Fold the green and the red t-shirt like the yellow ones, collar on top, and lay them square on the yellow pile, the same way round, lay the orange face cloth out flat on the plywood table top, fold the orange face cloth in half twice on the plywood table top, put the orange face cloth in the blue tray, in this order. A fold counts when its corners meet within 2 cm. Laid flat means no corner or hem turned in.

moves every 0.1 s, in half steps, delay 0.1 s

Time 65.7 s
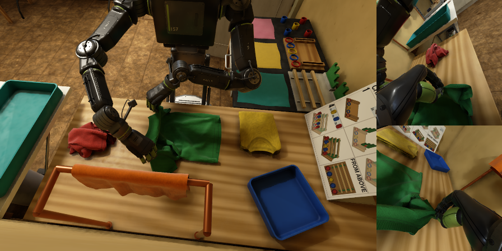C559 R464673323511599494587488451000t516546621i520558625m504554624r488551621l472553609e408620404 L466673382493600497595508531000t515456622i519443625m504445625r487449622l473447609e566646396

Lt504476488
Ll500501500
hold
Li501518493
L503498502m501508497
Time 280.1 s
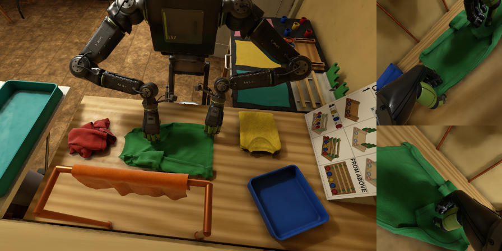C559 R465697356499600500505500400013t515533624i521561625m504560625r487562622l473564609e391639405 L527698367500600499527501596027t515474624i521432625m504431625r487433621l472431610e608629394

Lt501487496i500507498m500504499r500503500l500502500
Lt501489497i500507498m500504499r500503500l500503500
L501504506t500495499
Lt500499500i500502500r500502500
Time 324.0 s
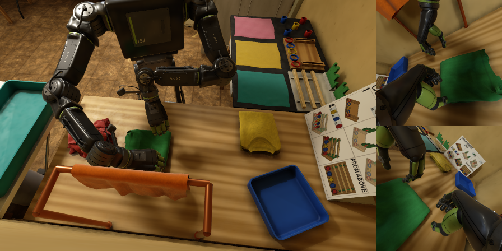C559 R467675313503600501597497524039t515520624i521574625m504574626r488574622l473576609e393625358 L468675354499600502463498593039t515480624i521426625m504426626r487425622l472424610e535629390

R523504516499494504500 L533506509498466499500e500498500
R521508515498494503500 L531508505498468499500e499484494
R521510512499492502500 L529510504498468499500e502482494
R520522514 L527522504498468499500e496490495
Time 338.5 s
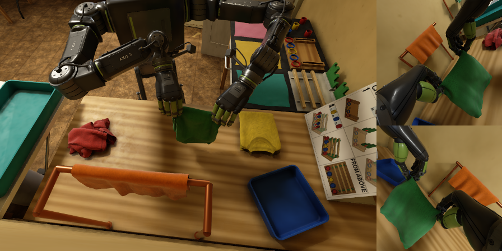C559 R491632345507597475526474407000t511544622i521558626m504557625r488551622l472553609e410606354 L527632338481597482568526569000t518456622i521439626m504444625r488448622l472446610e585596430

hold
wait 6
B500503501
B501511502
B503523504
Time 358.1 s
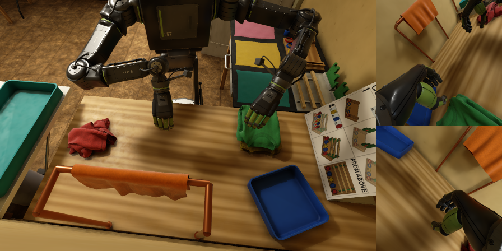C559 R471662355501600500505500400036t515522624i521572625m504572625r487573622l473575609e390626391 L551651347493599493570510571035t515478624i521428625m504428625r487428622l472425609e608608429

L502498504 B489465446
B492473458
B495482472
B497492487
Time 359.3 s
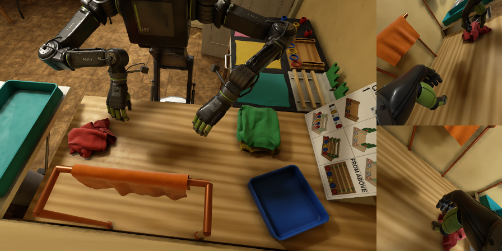C559 R438662363501600499488499401036t515522624i521572625m504572625r487573622l473575609e367626409 L516651343492599494580510559035t515478624i521428625m504428625r487428622l472425609e589608416

hold
R483494500500494500500
R465488497500486500500
R441486493500478500500
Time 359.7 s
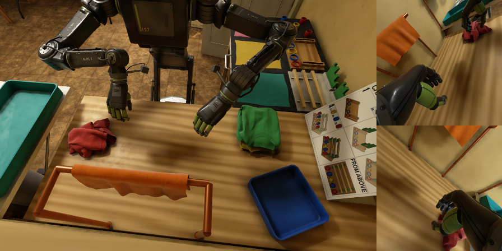C559 R436661363500600500492500400036t515522624i521572625m504572625r487573622l473575609e363625411 L517651342492599494580510559035t515478624i521428625m504428625r487428622l472425609e589608416

R425486488500474500500
R418488488500476500500
R419492489500482500500
R418496488
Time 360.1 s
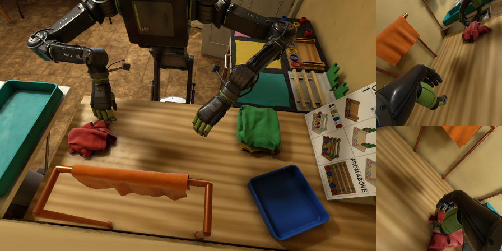C559 R420659360500600500509500400036t515522624i521572625m504572625r487573622l473575609e350621424 L516651343492599494580510559035t515478624i521428625m504428625r487428622l472425609e589608416

R414500486e459480554
R413504487
R418506488500502500500
R434508492500504500500
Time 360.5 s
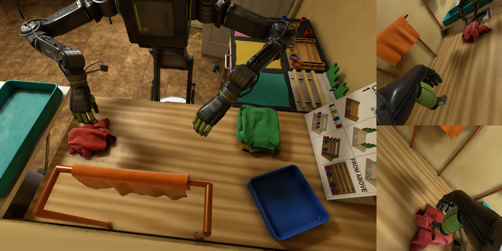C559 R402660357500600500511500401036t515522624i521572625m504572625r487573622l473575609e342617435 L516651342492599494580510559035t515478624i521428625m504428625r487428622l472425609e589608416

R452506495498506499500
R476504500
hold
hold
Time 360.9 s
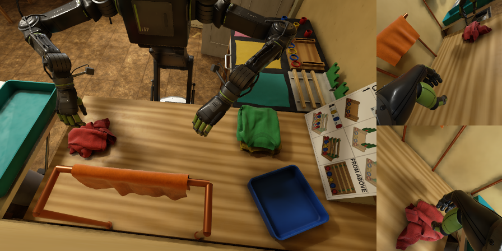C559 R393661356501600500508500400036t515522624i521572625m504572625r487573622l473575609e340617439 L516651343492599494580510559035t515478624i521428625m504428625r487428622l472425609e589608416

hold
hold
hold
R502498501
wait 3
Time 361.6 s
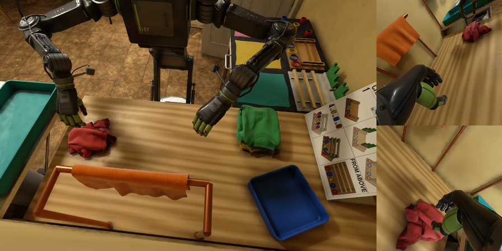C559 R394661356500600500508500400036t515522624i521572625m504572625r487573622l473575609e341617439 L516651342492599494580510559035t515478624i521428625m504428625r487428622l472425609e589608416

R496506509500494500500 L490496503
R490516517500486500500 L482494504
R481530523500478500500 L469494505
R476540527500474500500 L461494506
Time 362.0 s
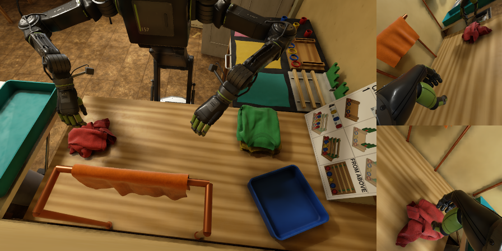C559 R392665359500600500518500402036t515522624i521572625m504572625r487573622l473575609e339617443 L512651343492599494580510559035t515478624i521428625m504428625r487428622l472425609e588608414

R475544529500472500500 L457494506
R476542530500470500500 L457494506
R476542530500470500500 L457494506
R477540528500470500500 L460492508
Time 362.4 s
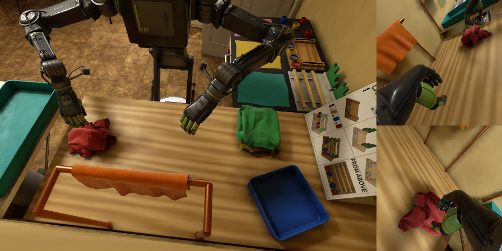C559 R386675365500600500539500408036t515522624i521572625m504572625r487573622l473575609e336617451 L503650344492599494580510559035t515478624i521428625m504428625r487428622l472425609e584609409

R483532524500476500500 L467494508
R487520518500484500500 L477496505
R493510510 L488496503499498502500
hold
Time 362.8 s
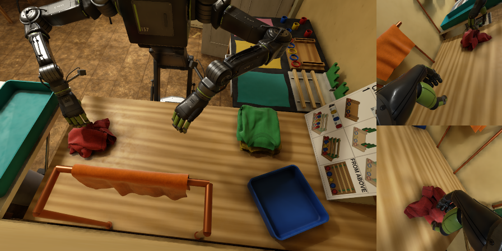C559 R383680368500600500551500414036t515522624i521572625m504572625r487573622l473575609e336616454 L497649345492599494580510559035t515478624i521428625m504428625r487428622l472425609e582609406

L503498502500500500500
hold
hold
R497504508500506500500t500502500i500499500r500499500l500499500
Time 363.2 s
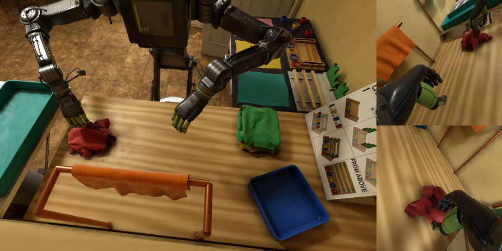C559 R383680368500600500551500414036t515522624i521572625m504572625r487573622l473575609e336616454 L497649345492599494580510559035t515478624i521428625m504428625r487428622l472425609e582609406

R491512513500512500500t500501500i500499500r500497500l500498500
R486522517499520502500t500505500i500497500m500499500r500494500l500494500
R484528518499524502500t500502500m500497500r500498500l500498500
R488534516500524500500t500505500m500499500r500496500l500496500
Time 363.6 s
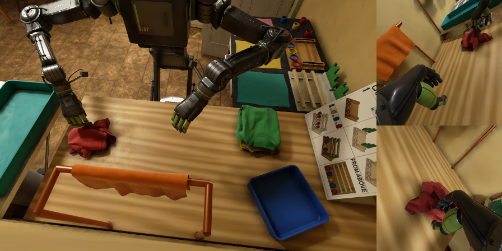C559 R380685371499600500538500408031t515525624i521570625m504571625r487568622l473571609e335616458 L497649345492599494580510559035t515478624i521428625m504428625r487428622l472425609e582609406

R495538511500520500500t500499500m500498500r500501500l500501500
R499542502500514500500r500501500
R500540493500510500500
R504528481500506500500
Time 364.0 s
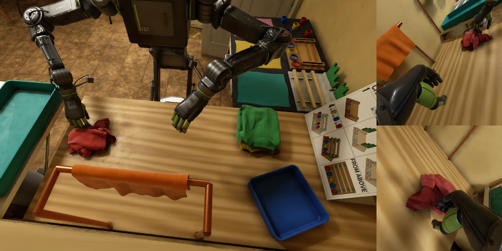C559 R379694372500600500527500404030t515524624i521569625m504570625r487569622l473571609e336620457 L497649345492599494580510559035t515478624i521428625m504428625r487428622l472425609e582609406

R508514469
R508502469e509510470
R506498477i500501500e506504477
R504498488e504504488
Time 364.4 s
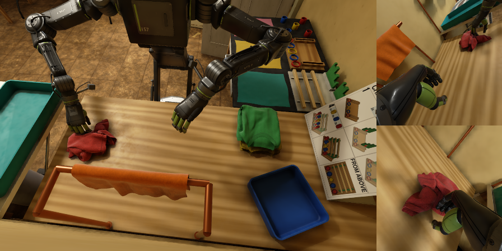C559 R380696365500600500526500404030t515524624i521568625m504569625r487569622l473571609e338623451 L497649345492599494580510559035t515478624i521428625m504428625r487428622l472425609e582609406

Re502502494
Ri500502500
hold
hold
Ri500502501
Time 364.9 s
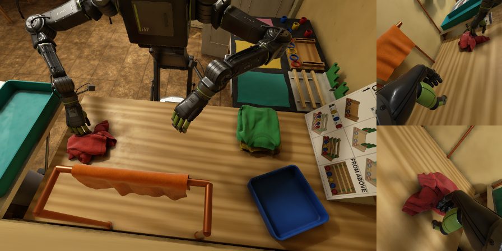C559 R381696365500600500526500404030t515524624i521570625m504569625r487569622l473571609e338623451 L497649345492599494580510559035t515478624i521428625m504428625r487428622l472425609e582609406

R500500503
R500502503m499500501
R502504501
hold
R500502503i500501500
R500502503t500502500i500498500m500498499r500498500l500498500
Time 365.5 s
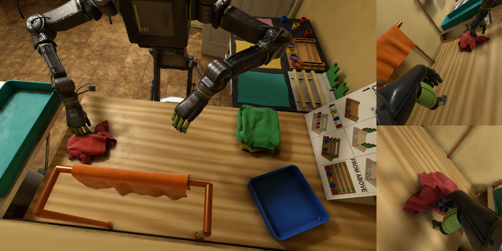C559 R381697365500600500526500404030t515524624i521569626m503569626r487569622l473571609e338623451 L497649345492599494580510559035t515478624i521428625m504428625r487428622l472425609e582609406

R500504503t500503499m501498499r500493500l500493500
Rt500501500m501498499r500496500l500496500
Rt500504500i500498500r500495500l500495500
Rt501511498i500495499m500497500
